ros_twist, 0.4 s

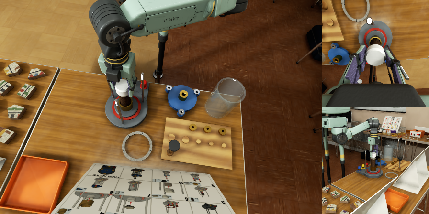R 579 25 939, 0 0 -100, -13 -99 0, 49. Base. Camera 883 134 1457, -43 4 -90, -8 99 8

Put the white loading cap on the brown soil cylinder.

twist: {linear: {x: 0.000, y: 0.002, z: -0.031}, angular: {x: 0.00, y: 0.00, z: 0.00}}
gripper: {position: 0.045}
cmd_vel: {linear: {x: 0.000, y: 0.000}, angular: {z: 0.000}}
